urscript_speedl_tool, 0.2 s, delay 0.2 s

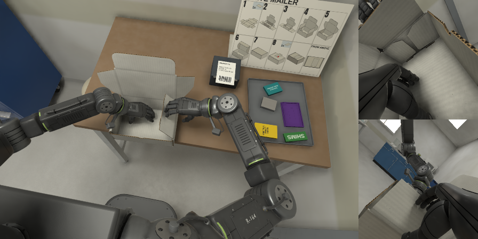R -4 725 341, -47 88 7, -87 -47 14, 55, tips 13 5 104, 18 71 105, 4 73 105, -11 74 102, -23 76 91. L -146 839 378, 2 100 1, -99 2 -14, 77, tips 12 6 105, 17 -84 106, 3 -84 105, -11 -86 103, -23 -86 87. Base. Camera 1652, 1 91 42, 100 -1 0

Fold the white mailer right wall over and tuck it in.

speedl(in_tool([0.000, 0.000, 0.000, 0.00, 0.00, 0.00]), a=5) # right
rq_move(80) # right
set_thumb([0.000, 0.000, 0.000]) # right
set_index([0.000, 0.000, 0.000]) # right
set_middle([0.000, 0.000, 0.000]) # right
set_ring([0.000, 0.000, 0.000]) # right
set_little([0.000, 0.000, 0.000]) # right
speedl(in_tool([0.000, 0.000, 0.000, 0.00, 0.00, 0.00]), a=5) # left
rq_move(3) # left
set_thumb([0.000, 0.000, 0.000]) # left
set_index([0.000, 0.000, 0.000]) # left
set_middle([0.000, 0.000, 0.000]) # left
set_ring([0.000, 0.000, 0.000]) # left
set_little([0.000, 0.000, 0.000]) # left
set_base([0.000, 0.000, 0.00])
